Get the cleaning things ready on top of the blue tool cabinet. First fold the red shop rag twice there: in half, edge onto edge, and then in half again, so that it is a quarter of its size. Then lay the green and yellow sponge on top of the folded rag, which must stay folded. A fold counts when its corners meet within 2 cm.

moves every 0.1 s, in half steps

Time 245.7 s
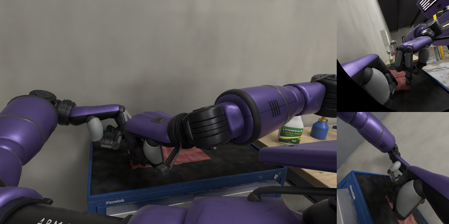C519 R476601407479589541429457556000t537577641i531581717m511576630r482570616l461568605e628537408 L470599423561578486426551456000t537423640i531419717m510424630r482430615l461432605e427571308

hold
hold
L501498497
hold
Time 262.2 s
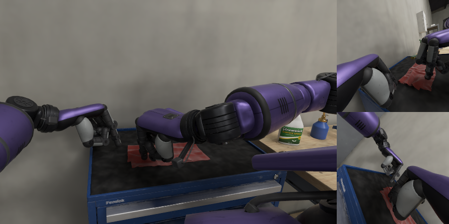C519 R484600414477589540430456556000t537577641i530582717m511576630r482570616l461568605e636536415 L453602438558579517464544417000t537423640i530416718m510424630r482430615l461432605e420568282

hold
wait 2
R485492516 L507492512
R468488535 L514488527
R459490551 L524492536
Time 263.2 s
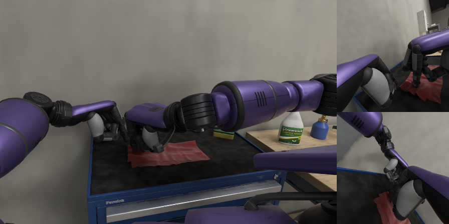C519 R474601428480590539429459557000t537577641i530582717m511576630r482570615l461568605e632537411 L460601448559580516464543417000t537423640i530416718m510424630r482430615l461432605e422570291

R495518504 L510502492
R499520498
R501516497 L502500493
R501508497 L504500488
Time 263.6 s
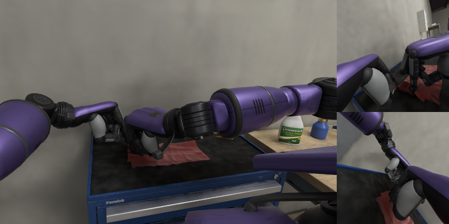C519 R473605429477589540429457556000t537577641i530582717m511576630r482570615l461568605e632540412 L461602447558580517464544417000t537423640i530416718m510424630r482430615l461432605e421570289

L508502480
L507504478e503504509
Ri500502501 L506506481
L506506481
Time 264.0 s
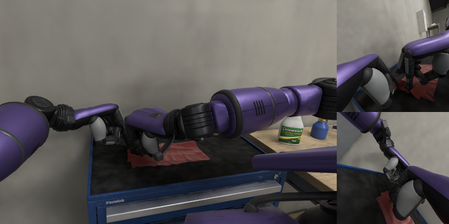C519 R473605429477589540430456556000t537577641i530583718m511576630r482570615l461568605e632540412 L462603443558580517465544417000t537423640i530416718m510424630r482430615l461432605e420569285

L505508479
Ri499502501 L506506481
L505504483
L503502486
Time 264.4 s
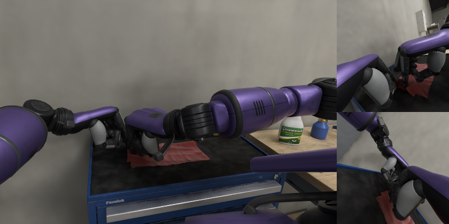C519 R473605429477589540430456556000t537577640i530585718m511576630r482570615l461568605e632540412 L463605440558580517465544417000t537423640i530416718m510424630r482430615l461432605e420569281

Ri500501500 L502502489
Ri500501500 L502502493
Ri500501500 L501504497
hold
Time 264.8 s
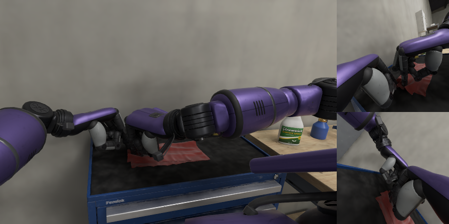C519 R473605429477589540430456556000t537577640i530582717m511576630r482570615l461568605e632540412 L463605438558579517465544417000t537423640i530416718m510424630r482430615l461432605e420569280

Ri499504501
hold
Ri499505502
R502498499 L501500497
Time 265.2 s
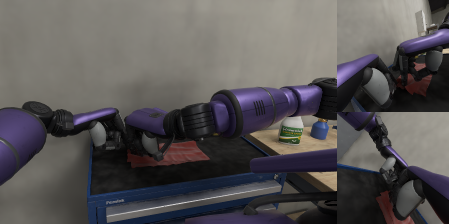C519 R473605429477589540430456556000t537577641i530584718m511576630r482570615l461568605e632540412 L463605438559579517465544417000t537423640i530416718m510424630r482430615l461432605e420569280

R502488499 L499488498
R504476501 L492476495
R521474499i500499500 L473470478
R538482499i500498499 L458474454
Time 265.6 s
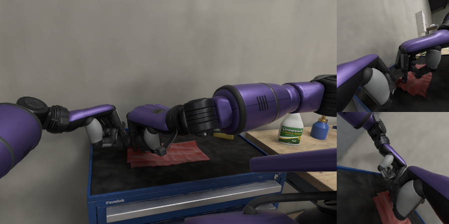C519 R476601429477588541430456556000t537577640i530587719m511576630r482570615l461568605e633538413 L460601436558580517464544417000t537423640i530416718m511424630r482430615l461432605e419568279

R537496497i501497499 L468484429e494486466
R526506497 L492492414e493480445
R514510497 L524500408e494478438
R506508498i499503501 L548502416
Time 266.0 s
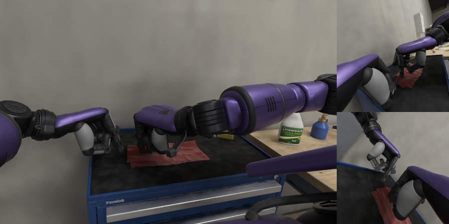C519 R480602429476588541430456556000t537577641i531581717m511576630r482570615l461568605e638537416 L460600418557580519465544417000t537423640i530416718m510424630r482430615l461432605e417560261

R501506497 L564508441
R501506497 L564514466
R501506497 L546520485
R502508499 L522522496
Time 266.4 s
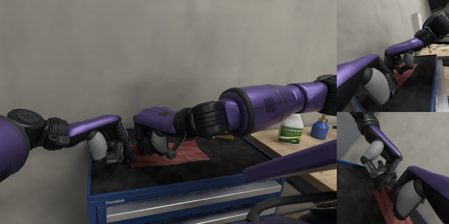C519 R480603429477589540430456556000t537577640i530583718m511576630r482570615l461568605e638538416 L470603412557580518465544417000t537423640i530416718m510424630r482430615l461432605e417556252

R501508497 L506520500
R501506497 L502516499
R503502503
R505500507e506518504 L501504496i500501500
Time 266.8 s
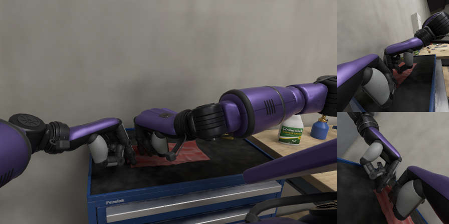C519 R481605430477589541430456556000t537577640i530584718m511576630r482570615l461568605e638539416 L471606413559579517465544418000t537423640i530416718m511424630r482430615l461432605e417558253

R505500513e506522506 Li500500501
R505500515e506516506
R508500516 Li500499500
R508500516 Li499494502
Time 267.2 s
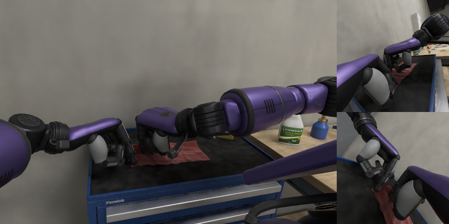C519 R482605433477589540429456556000t537577640i530583718m511576630r482570615l461568605e640539417 L471606413559579517465544418000t537423640i530415718m510424630r482430615l461432605e417558253

R505500515 Li500502500
R504500511 L501502497i499496501
R503500508 L499488496i500499500
L493476498i500502499
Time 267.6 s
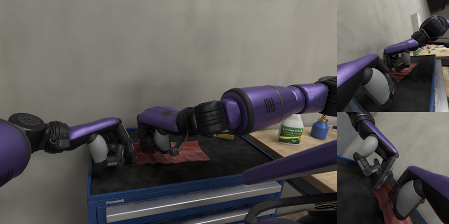C519 R482605435477589540429456556000t537577640i530583718m511576630r482570615l461568605e641539419 L471605413559579517465544417000t537423640i529411719m511424630r482430615l461432605e417558253

L463470509i499497501
L432476525i499496502
Ri500501500 L426488553i499497501e503544597
L441500577e507552625
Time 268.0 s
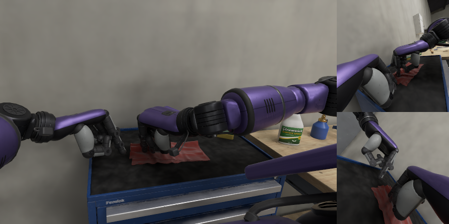C519 R482605435477588540430456556000t537577640i530583718m511576630r482570615l461568605e642539419 L459601419559579517465544418000t537423640i529408720m511424630r482430615l461432605e417561260

L461504587i501506498e513552634
Ri499504501 L474506582i501504499e517542622
L483502566e517528598
Ri499505502 L489500546e515518576
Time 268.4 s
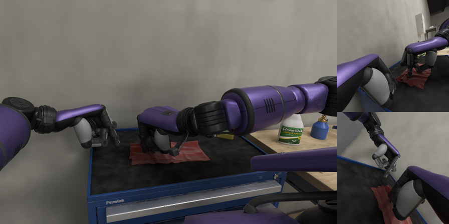C519 R482605435477588540430456556000t537577641i530582717m511576630r482570615l461568605e642539419 L452602437560578515464544418000t537423640i531417718m511424630r482430615l461432605e419568281

Ri499506502 L498500524
L500498506
hold
Ri500499500
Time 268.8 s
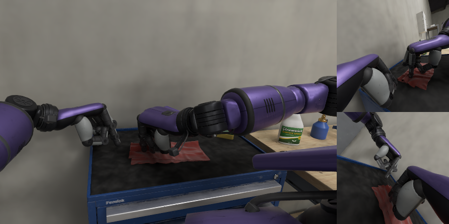C519 R482605435477589540430456556000t537577640i530587719m511576630r482570615l461568605e641539418 L452602439559579516464544417000t537423640i531417718m511424630r482430615l461432605e420568284

hold
hold
Ri500499500
L501498497
hold
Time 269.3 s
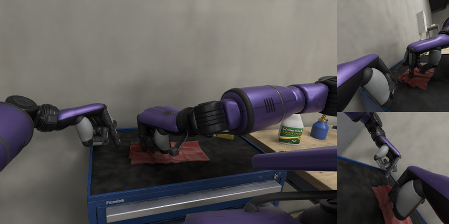C519 R482605435477589540430456556000t537577640i530585718m511576630r482570615l461568605e641539418 L452602439558579517464544417000t537423640i531417718m511424630r482430615l461432605e420568283

Ri500499500
Ri500498499
hold
R501492497 L509500501
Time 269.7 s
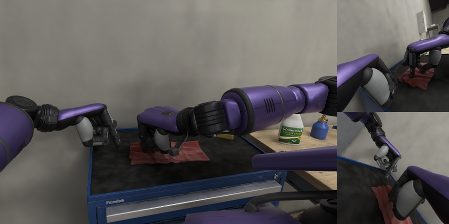C519 R482605435477589540430456556000t537577641i530581717m511576630r482570615l461568605e641539418 L452602439558579517464544417000t537423640i531417718m511424630r482430615l461432605e420568283

R501478496 L522504507
R491470488 L533508509
R478470474 L537508508
R466484459 L534508507
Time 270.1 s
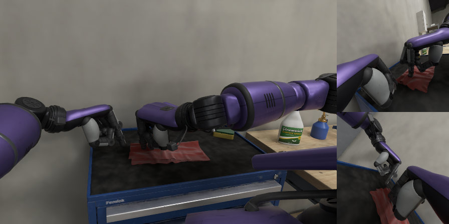C519 R481601434477589540430456556000t537576641i531580717m511576630r482570615l461568605e639536417 L457603441558579517464543417000t537423640i531417718m511424630r482430615l461432605e420569284

R462498454e457518469 L525506506
R469508462e465526474 L520504503
R484514478 L513502502
R495516493 L508500499
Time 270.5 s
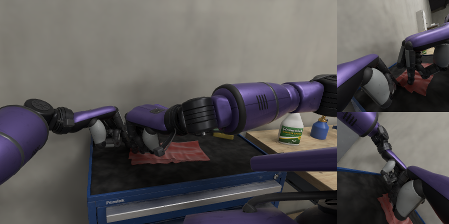C519 R474601426478589540429457556000t537576641i531580717m511576630r482570615l461568605e632538411 L462605442558580517464543417000t537423640i531417718m511424630r482430615l461432605e421570285

R499518498 L504504499
R500514500 L501506497
R501510497 L501504497
R502506495 L501504497
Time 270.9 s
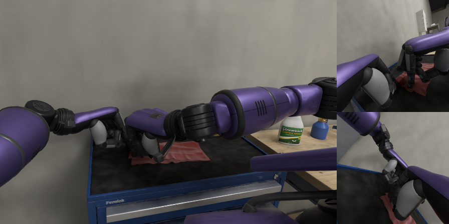C519 R473605426477589541430456556000t537576641i531580717m511576630r482570615l461568605e632540411 L463606442559579517465544417000t537423640i531417718m511424630r482430615l461432605e421571284

L501504497i499499500
Ri499504501
Ri499504502
Ri499505502
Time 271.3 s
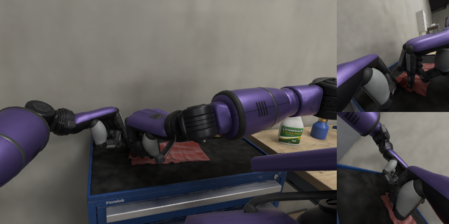C519 R474605426477589540430456556000t537577641i530583718m511576630r482570615l461568605e632540411 L463606442559579517465544417000t537423640i530418717m511424630r482430615l461432605e421571284

Ri499505502 Li499497501
R502502495
R505500490 Li499497501
R507500485 Li499497501
